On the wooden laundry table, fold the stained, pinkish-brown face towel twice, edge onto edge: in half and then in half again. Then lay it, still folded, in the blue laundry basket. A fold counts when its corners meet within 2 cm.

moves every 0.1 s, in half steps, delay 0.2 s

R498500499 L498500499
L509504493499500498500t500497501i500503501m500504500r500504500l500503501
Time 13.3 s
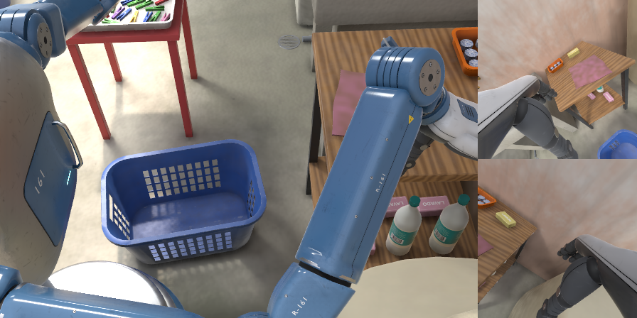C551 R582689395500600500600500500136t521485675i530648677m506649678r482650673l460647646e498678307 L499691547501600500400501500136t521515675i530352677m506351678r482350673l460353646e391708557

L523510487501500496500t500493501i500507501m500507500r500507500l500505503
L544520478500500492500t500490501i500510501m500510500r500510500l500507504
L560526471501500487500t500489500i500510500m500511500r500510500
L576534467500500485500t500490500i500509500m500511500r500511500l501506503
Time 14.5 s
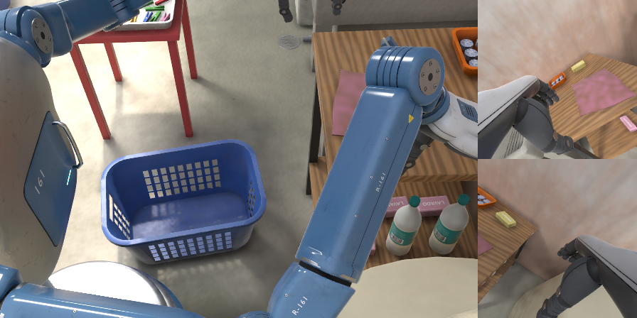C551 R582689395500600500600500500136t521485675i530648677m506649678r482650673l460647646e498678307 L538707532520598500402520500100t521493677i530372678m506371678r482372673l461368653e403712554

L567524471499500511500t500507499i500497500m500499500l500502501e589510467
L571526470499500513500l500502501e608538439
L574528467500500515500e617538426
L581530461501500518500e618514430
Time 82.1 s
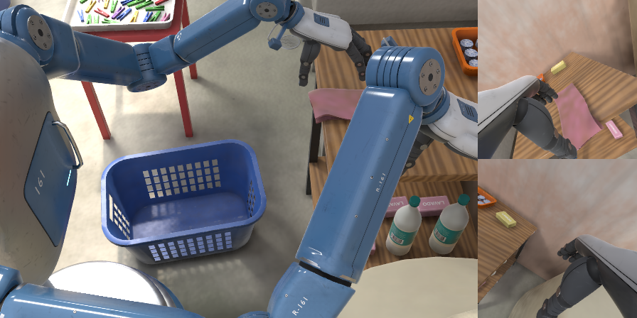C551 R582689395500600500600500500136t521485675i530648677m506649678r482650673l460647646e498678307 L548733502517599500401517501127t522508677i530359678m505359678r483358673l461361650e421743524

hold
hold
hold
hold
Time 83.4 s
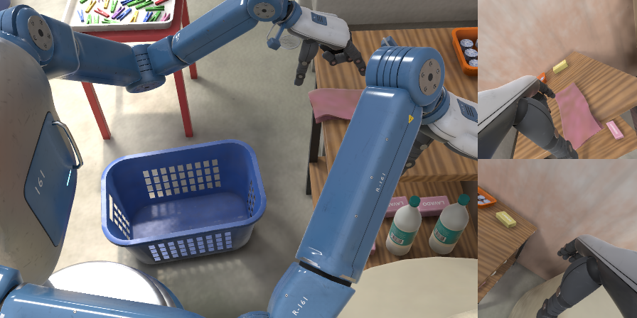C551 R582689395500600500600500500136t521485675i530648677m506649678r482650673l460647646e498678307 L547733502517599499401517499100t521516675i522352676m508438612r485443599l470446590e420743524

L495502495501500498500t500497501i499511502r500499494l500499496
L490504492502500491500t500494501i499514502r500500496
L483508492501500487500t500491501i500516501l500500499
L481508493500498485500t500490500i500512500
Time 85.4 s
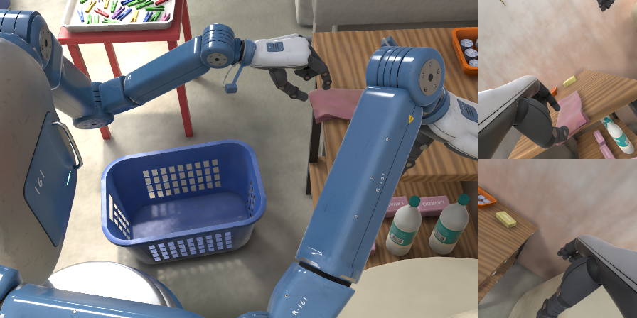C551 R582689395500600500600500500136t521485675i530648677m506649678r482650673l460647646e498678307 L536740497556583502417556497027t522469676i522402677m509438604r486443593l470444584e383761508

L488520493502498485500
L488520495502498485500
L488520495500498485500
L488520495501498487500
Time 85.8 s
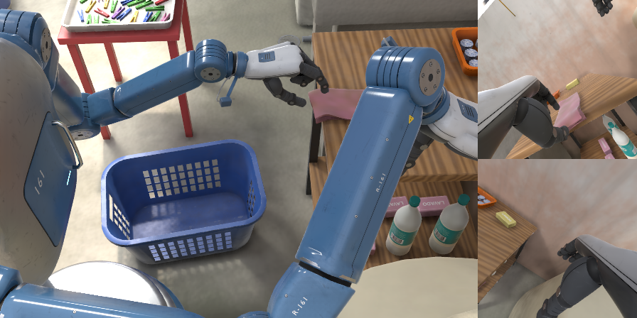C551 R582689395500600500600500500136t521485675i530648677m506649678r482650673l460647646e498678307 L535743496564577503423564497028t521469676i522399678m509439606r486443594l470445585e375764501

L490514494501498489500
hold
L498502499
hold
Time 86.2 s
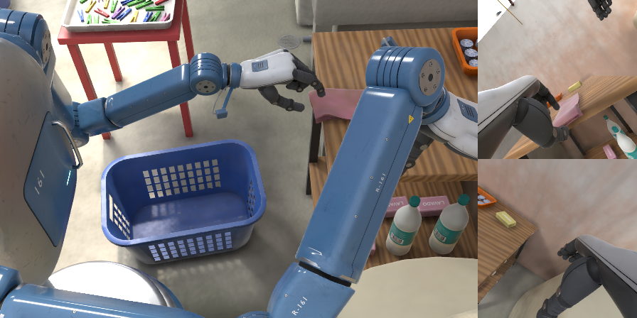C551 R582689395500600500600500500136t521485675i530648677m506649678r482650673l460647646e498678308 L533746495570571504429570496028t521469676i522399678m509439606r486443594l470444585e368766494

hold
hold
L504514499500498500500
L512528499
L518536499500498500500
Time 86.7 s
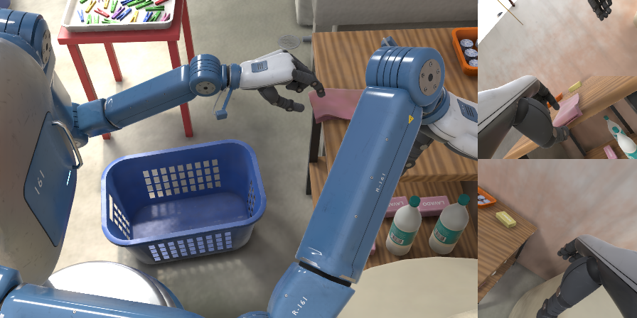C551 R582689395500600500600500500136t521485675i530648677m506649678r482650673l460647646e498678308 L533746495570571504429570496028t521469676i522399678m509439606r486443594l470444585e367766493

L523528500
L529518500500498500500
L533506499
L527488499
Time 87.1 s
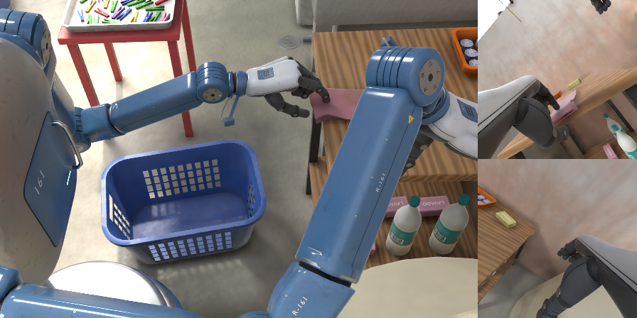C551 R582689395500600500600500500136t521485675i530648677m506649678r482650673l460647646e498678308 L538753495570571505429570495028t521469676i522399678m509439606r486443594l470444585e369768491

L515476500
hold
L498490501
L498500499
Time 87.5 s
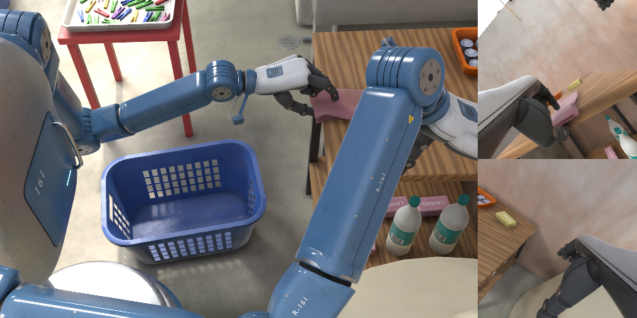C551 R582689395500600500600500500136t521485675i530648677m506649678r482650673l460647646e498678308 L543750495570571505429570495028t521469676i522399678m509439606r486443594l470444585e376769490

hold
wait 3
L496500499t500496500i500503500
L494500500t500495500i500504500
L494500500i500504500
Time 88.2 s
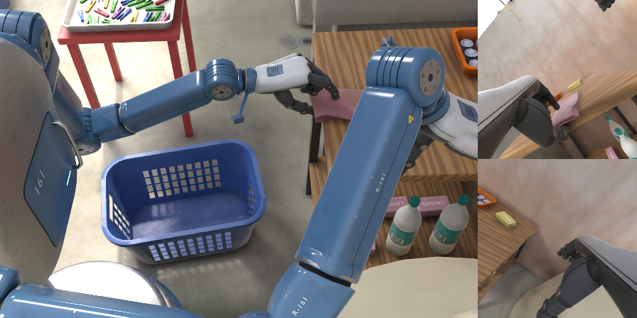C551 R582689395500600500600500500136t521485675i530648677m506649678r482650673l460647646e498678307 L543750495570571505429570495028t521468676i522399678m509439606r486443594l470444585e376769490

L494500500t500496500i500504500
L493502498i499504500
L493502498t499497500i499505500
L493502498t500497500i500505500
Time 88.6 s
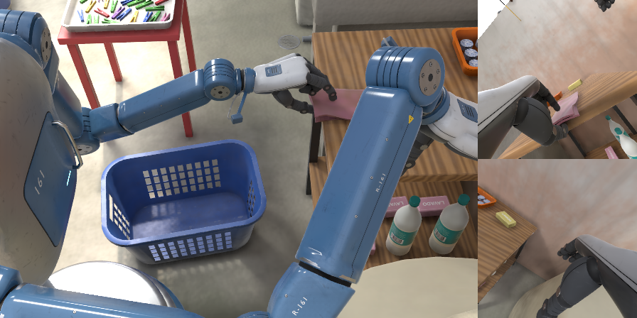C551 R582689395500600500600500500136t521485675i530648677m506649678r482650673l460647646e498678307 L542750496570571505429570495021t522463676i522404678m509439606r486443594l470444585e375768491

Lt500496500i500505500
L493500498t500496500i500506500
L493500498t500496500i500505500
L493502498t500496500i501506500
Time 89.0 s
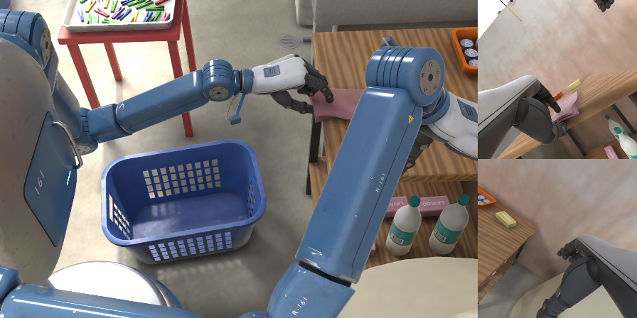C551 R582689395500600500600500500136t521485675i530648677m506649678r482650673l460647646e498678308 L541750495570571505429570495014t522459676i522409678m509439606r486443594l470444585e374768490

L494502500t500496500i501506500
L494502500t500496500i501506500
L494502500t500496500i500506500
L493502498t499496500i500506500
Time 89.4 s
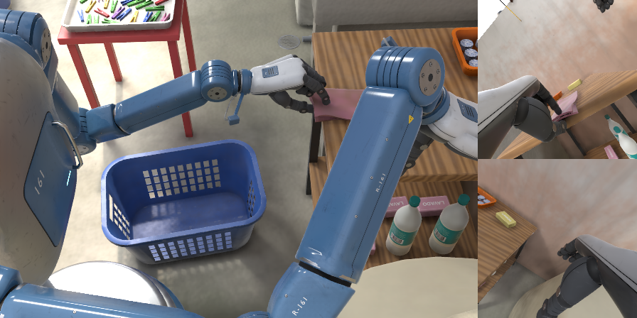C551 R582689395500600500600500500136t521485675i530648677m506649678r482650673l460647646e498678308 L540751495570571505429570495006t522454676i523416679m509438606r486443594l470444585e373768490

L493502498t500496500i501507499
Lt500496500i501509499
Lt500495500i501505499
Lt500495500
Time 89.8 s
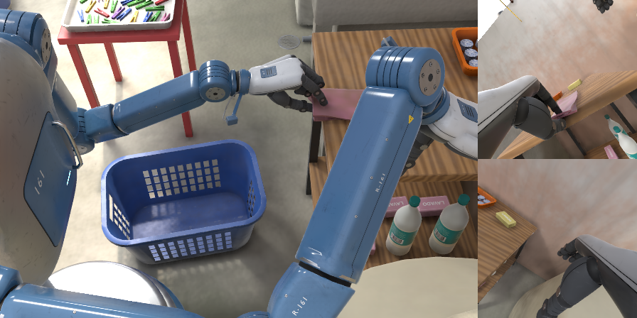C551 R582689395500600500600500500136t521485675i530648677m506649678r482650673l460647646e498678307 L539751495570571505429570495000t521450677i523419679m509438606r486443594l470444585e372768490

Lt500494500
Lt500494500
Lt500494500
Lt500493499
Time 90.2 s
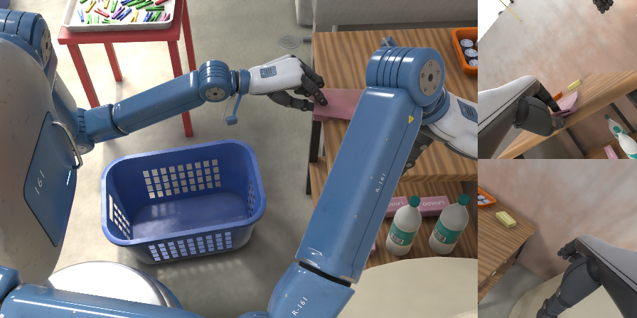C551 R582689395500600500600500500136t521485675i530648677m506649678r482650673l460647646e498678307 L539751495570571505429570495000t521446677i523419680m509438606r486443594l470444585e372768490

Lt500494498i501510497m500500499
Lt502484494i503521493m500500496r500500497l500500497
Lt503475490i505530489m500501495r500500496l501500496
Lt503471488i506534487m500500495r500500496l501499496
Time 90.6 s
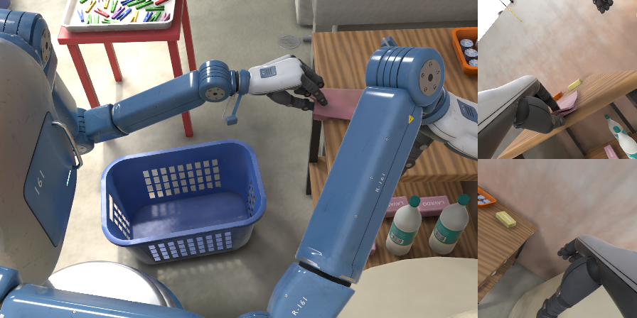C551 R582689395500600500600500500136t521485675i530648677m506649678r482650673l460647646e498678308 L538751495570571505429570495000t521443678i522418680m509438605r486443594l470444585e371768490

Lm500500495r500500496l501499496
Lm500500495r500500496l501499496
Lm500500496r500499496
Lm500500496r500499496l500499497
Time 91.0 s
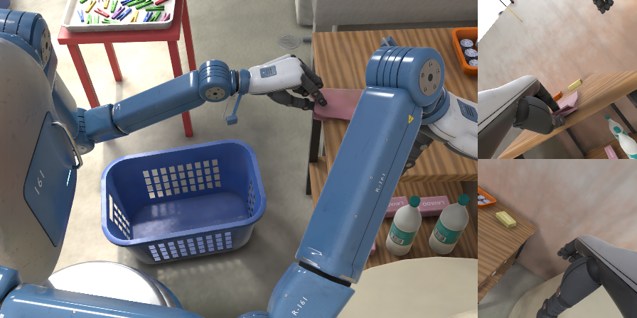C551 R582689395500600500600500500136t521485675i530648677m506649678r482650673l460647646e498678308 L539750495570571505429570495000t522443677i523421680m509438598r486443588l470443579e372768490

L501498498499500504500m500500496r500499496l500499497
L504488499499500511500m500500496r500499496l500499497e530500510
L510476499499500519500m500499496r499499496l500499497e554496523
L515462500499500525500r499499497e574490536
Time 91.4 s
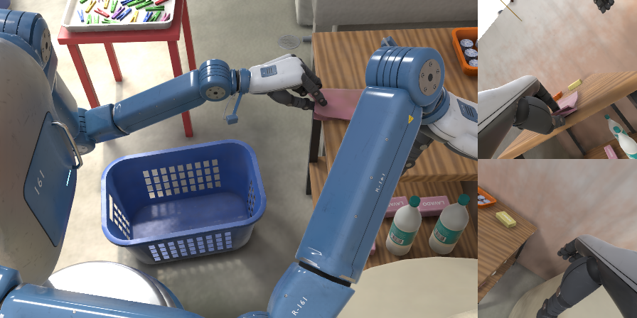C551 R582689395500600500600500500136t521485675i530648677m506649678r482650673l460647646e498678308 L539750495569572505428569494000t522444677i524422680m509439593r486442583l470442575e372768490

L516456498499500525500m500498498r499498498l500499498e581484540
L514460498500500521500e576484535
L510476499500500515500r500498499e552488525
Le526494512
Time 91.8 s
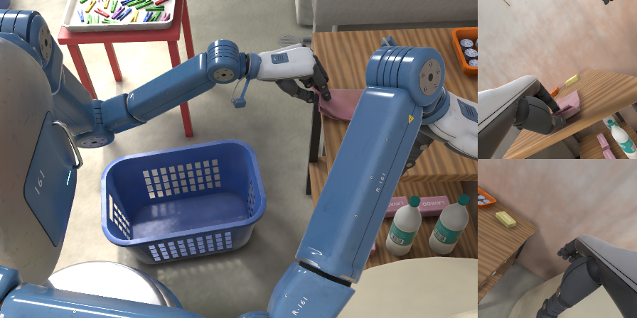C551 R582689395500600500600500500136t521485675i530648677m506649678r482650673l460647646e498678307 L541744495557582504418557493000t522444677i524422679m509437590r486440580l469441572e385767495

L498498501
hold
hold
hold
